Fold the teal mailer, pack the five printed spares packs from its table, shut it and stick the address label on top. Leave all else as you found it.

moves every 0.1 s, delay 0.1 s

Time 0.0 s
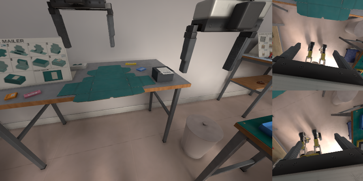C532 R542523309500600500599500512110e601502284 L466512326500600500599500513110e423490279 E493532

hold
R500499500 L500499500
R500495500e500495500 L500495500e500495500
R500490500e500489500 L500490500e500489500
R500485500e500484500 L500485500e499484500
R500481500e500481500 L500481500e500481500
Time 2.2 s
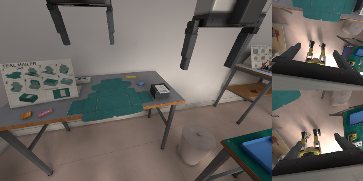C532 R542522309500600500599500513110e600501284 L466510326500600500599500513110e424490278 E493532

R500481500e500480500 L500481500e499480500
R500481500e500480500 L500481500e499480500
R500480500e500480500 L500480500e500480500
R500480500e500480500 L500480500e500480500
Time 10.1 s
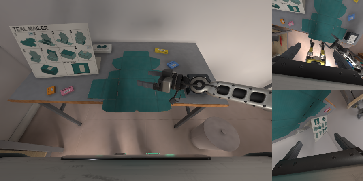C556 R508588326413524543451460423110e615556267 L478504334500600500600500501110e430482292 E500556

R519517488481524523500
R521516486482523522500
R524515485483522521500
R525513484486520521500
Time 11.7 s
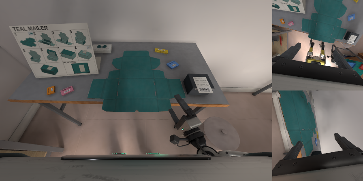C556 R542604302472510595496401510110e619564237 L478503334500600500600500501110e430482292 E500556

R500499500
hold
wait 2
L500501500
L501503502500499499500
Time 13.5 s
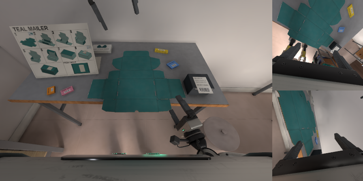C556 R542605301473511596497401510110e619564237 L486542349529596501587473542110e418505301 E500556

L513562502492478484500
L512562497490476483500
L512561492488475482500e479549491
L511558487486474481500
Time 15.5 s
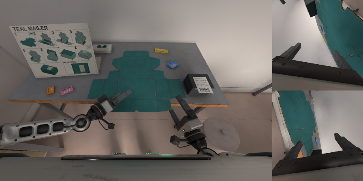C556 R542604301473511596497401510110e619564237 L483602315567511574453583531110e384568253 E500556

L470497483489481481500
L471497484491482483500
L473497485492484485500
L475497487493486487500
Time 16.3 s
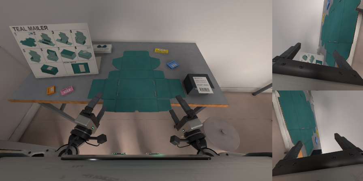C556 R542604301473511596497401510110e619564237 L461600302530510595491599493110e379565238 E500556

L494499496499496496500
L497499498
hold
hold
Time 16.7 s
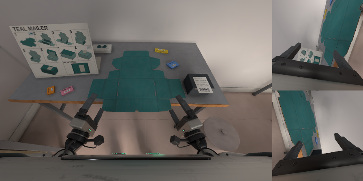C556 R542604301473511596497401510110e619564237 L457599300525510596498599490110e379564237 E500556

R500501500500500500491 L500502500500500500493
R500505498500499501500 L501507499
R500510496500498501480 L501513497499501501485
R499517494500497500500 L502520495499503501500
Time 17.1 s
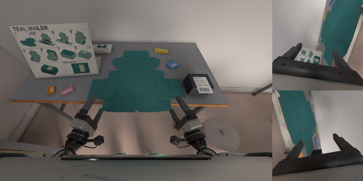C556 R542605301473510596497401510101e619564237 L457600300525510596498599490103e379565237 E500556

R498523493501496500486 L502526495500503500486
R498525494502497501500 L502528495501503500500
R499525496503499501486 L502528496502502500485
R500525499504500501500 L500528497503501499500
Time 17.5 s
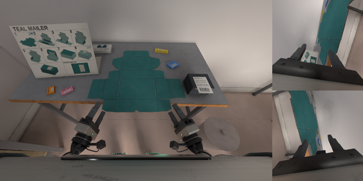C556 R542614299468509594498400508068e617568236 L458610298528510595497599490076e381568236 E500556

R500524501504500501487 L499528499503501498485
R500523502504500501500 L500527501504500499500
R499521504503501501495 L502526503505499499491
R498516510502503501500 L503521508503498499500
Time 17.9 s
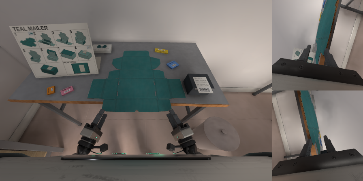C556 R542624299468502595499400502041e612575236 L458622298530504595498600496046e386575236 E500556

R496509517501505501496 L503514514502496499496
R494504523500507500500 L504508522501493500500
R494502525500508500500 L505505525500492500500
R495502521500506500500 L504502523500493500500
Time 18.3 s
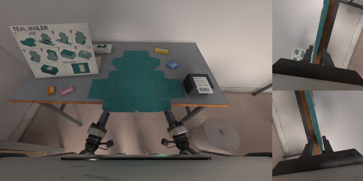C556 R540629305475500597501400500032e606581237 L460629303524500597500600500033e393582237 E500556

R497502514500504500500 L503501516500495500500
R499501507 L502501508
R500500503500501500503 L501501502499499500503
hold
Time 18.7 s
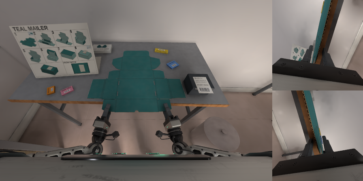C556 R539630312481499598501400499032e602585239 L461630311517500599500600500033e398586239 E500556

L500500500500500500495
R500500499499500500495
hold
R500500500500500500500
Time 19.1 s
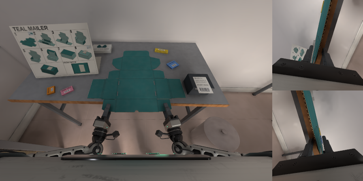C556 R539630312481500598501400500030e602585239 L461630311516500599500600500031e398586239 E500556

hold
hold
R500500500500500500492 L500500500500500500492
hold
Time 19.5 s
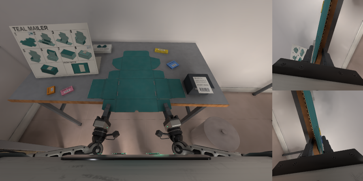C556 R539630312482500598501400500030e602585239 L461630311516500599500600500031e398586239 E500556

R500500500500500500492
L500500500500500500492
R500500500500500500494
L500500500500500500494
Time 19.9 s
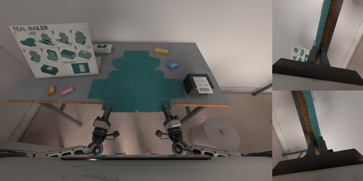C556 R539630312482500598501400500014e602585239 L461630311516500599500600500015e398586239 E500556

R500500500500500500497
L500500500500500500497
hold
L500501500500500500497
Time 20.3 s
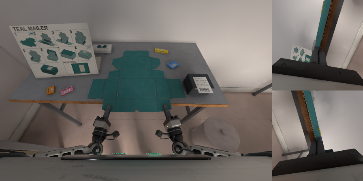C556 R539630312482500598501400500002e602585239 L461630311516500599500600500002e398586239 E500556

R500500500500500500497
hold
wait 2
R500499500497500500500 L500500500496500500500e496497503
R500497500493500500500 L500498499493500500500
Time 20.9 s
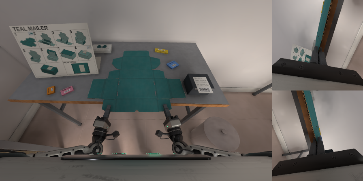C556 R539630312482500598500400500002e602585239 L461630311516500599500600500002e398586239 E500556

R500495500490500500500 L500497500489500500500
R500495500487500500500 L500497500487500500500
R499495501486500500500 L500496500485500500500
R499495501485500500500 L500496501485500500500
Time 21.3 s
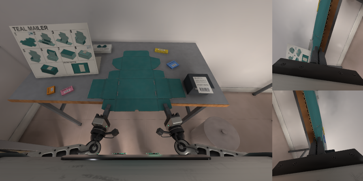C556 R539628312482514597500401514002e606581238 L461628311516514598500599486002e394583239 E500556

R499495501485500500500 L500496501485500500500
R500495502485500500500 L500496502485500500500
R500495502485500500500 L499496503485500501500
R500495503485500500500 L499496503485500501500
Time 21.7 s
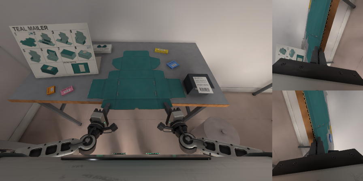C556 R539626313482534592500406535002e610577239 L461626311516534593501594465002e389578240 E500556

R500496503485500500500 L500495503484500500500
R500496503485500500500 L500495503484499500500
R501496503485500500500 L500496504485500500500
R500497503485500500500 L499497504485500500500
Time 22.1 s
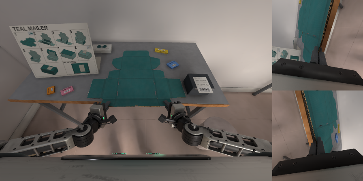C556 R539624314482553583500416554002e613573244 L461623312516553583501584446002e387574244 E500556

R500497503485500500500 L499498505484500500500
R501497503485500500500 L500498504484500500500
R501497503485500500500 L500498504484499500500
R501497504485500500500e502489520 L499498504484499500500
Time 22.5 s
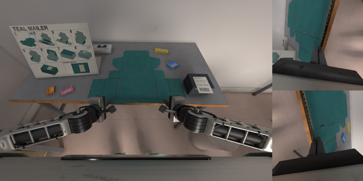C556 R539622315482570570499429571002e614569250 L461622314517570570501571429002e386571251 E500556

R501497504485500500500 L499499504484500500500
R501497504485500500500 L499500504484500501500
R500497504485500501500 L498499504484499501500e503492520
R500498505485500501500 L498499504484499500500
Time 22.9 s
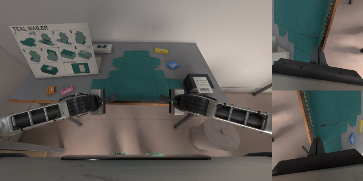C556 R539621317482583553499446584002e614566258 L461621316517583553501554416002e386568258 E500556

R500498505485500500500 L498500505485499500500
R501498506485500500500 L498500505485500500500
R501499506485500500500 L498500506484500501500
R501499506485500500500 L499501506484499501500
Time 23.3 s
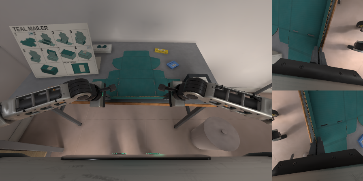C556 R539620319482593534499466594002e611564266 L461620318517592534501534406002e388566266 E500556

R501499505485500500500 L499501506485499500500
R500500505485501500500 L498502506485499500500
R500501505485501500500 L498502506485499501500
R500501506485500500500 L498502506485500501500
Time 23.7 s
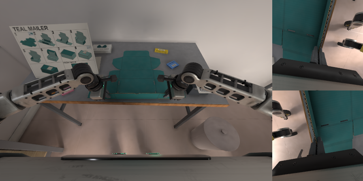C556 R538619321482598513499487599002e607564273 L461619321517598513501513401002e392565273 E500556

R500501506485500500500 L499502506485500500500
R500501506486500500500 L499503505485499500500
R501501506486500499500 L499503505485499500500
R501501506486500499500 L498503505485499500500
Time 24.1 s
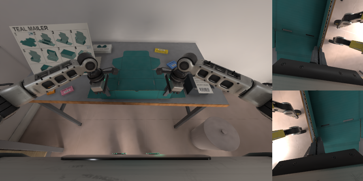C556 R538620323482598491498509600002e601564280 L461619323517598491501491400002e398565279 E500556

R501501505486500499500 L498504505485499500500
R500501505486500499500 L498504505486499501500
R500501504489501500500 L498504505488499501500
R500501503492501500500 L498504504492500501500
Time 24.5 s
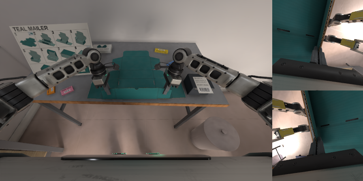C556 R538620326483594470498530595002e594564287 L461620325518594470501470405002e405565286 E500556

R500501502496500500500 L498503502496500501500
hold
L499502500500499501500
hold
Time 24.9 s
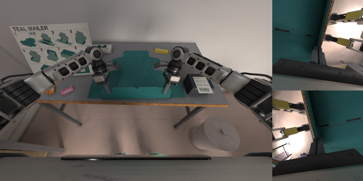C556 R538620326483591463499538593002e590564289 L461620326518591463501462407002e408565288 E500556

hold
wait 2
R501500500500500500540 L499502500500500501540
R501500500500500500540 L499502500500500501540
R500500500500500500540 L499502500500499500540
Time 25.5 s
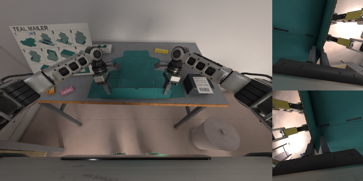C556 R539620326483591463499538593036e590564289 L461620326517591463501462407029e408565288 E500556

R499500500500500500540 L500501500500499500540
R499500500500500500540 L500500500500500500540
L500500500500500500518
hold
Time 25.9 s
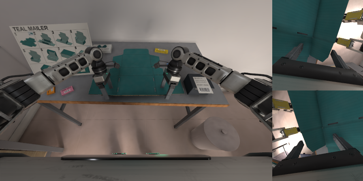C556 R538620326483591463499538593100e590564289 L461620326518591463501462407100e408565288 E500556

hold
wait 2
R500500500504500499496 L500501500503500501496
R500500499508500498492 L500501499507500502492
R500500498512500498492 L500501498512500503492
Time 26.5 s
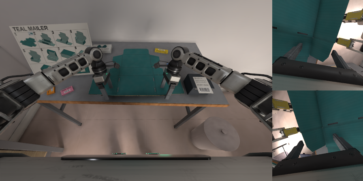C556 R538620326483592465499535593097e591564288 L461620326517592465502464407096e408565287 E500556

R500500499514500498492 L501500498515500503492
R500500498516501497492 L501500499516500503492
R500500498517501497492 L501501499517500503492
R500500498516500497492 L501501498517500503492
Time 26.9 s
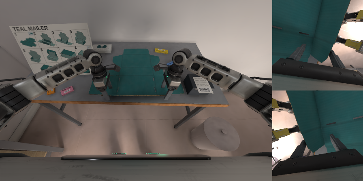C556 R538620326487598484500516599081e597564284 L461621325513598484503483401080e402565283 E500556

R500501498516500497492 L500500498516500503492
R500500499516500497492 L500500498516500503492
R500500498516500497492 L501500498516500503492
R500500498517500497492 L501501498516500503492
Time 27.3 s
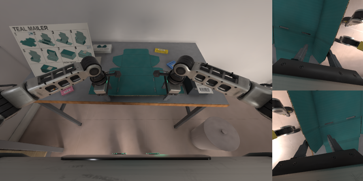C556 R538620325491599509501491600065e602564279 L461621324508599509503508400064e397566278 E500556

R500501498517501497492 L501500499517499503492
R499500498516501497492 L501500498517499503492
R499500498516500497492 L501500498516500503492
R500500498516500497492 L500501498516500503492
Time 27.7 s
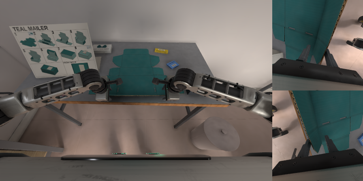C556 R538620324495594533501467594049e605566274 L462621324504594533503533406048e395567274 E500556

R500500498516500498492 L500500498516500503492e497504492
R500500499513500498492 L500500498513500503492
R500500500510500498492 L500500499510500502492
hold
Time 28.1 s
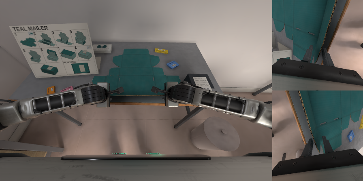C556 R538620323498585553499447585033e606568269 L462621323500585553501553415032e394569270 E500556

R500500499502500500500
hold
hold
R500500501500500500492 L500500500500500500492
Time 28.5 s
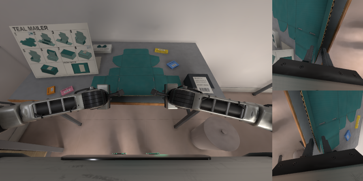C556 R538620323499582557499443582028e607569268 L462621323499582557501557418028e394570269 E500556

hold
R500500500500500500492 L500500500500500500492
hold
R500500500500500500495 L500500500500500500495
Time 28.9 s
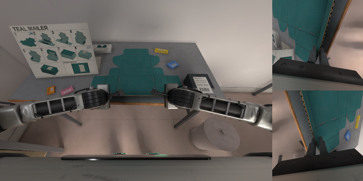C556 R538620323499582557499443582012e606569268 L462621323499582557501557418012e394570269 E500556

hold
R500500500500500500497 L500500500500500500497
hold
hold
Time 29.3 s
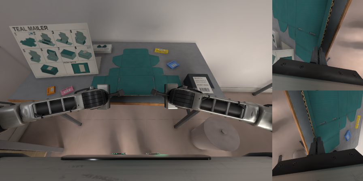C556 R538620323499582557499443582002e606569268 L462621323499582557501557418002e394570269 E500556

hold
hold
hold
L500500499
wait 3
R500499500497500500500 L500500499497500500500
R500498499493500500500 L500499498493500500500
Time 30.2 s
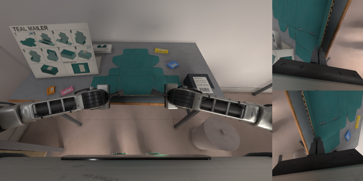C556 R538620323499582557499443582002e607569268 L462621322499583556501557417002e394570269 E500556

R500498498489500499500e498493512 L500498498489500500500
R500498498486500499500 L500498497486500500500
R501498498485501499500 L500498497485500500500
R500498497485501500500 L500498497485500500500
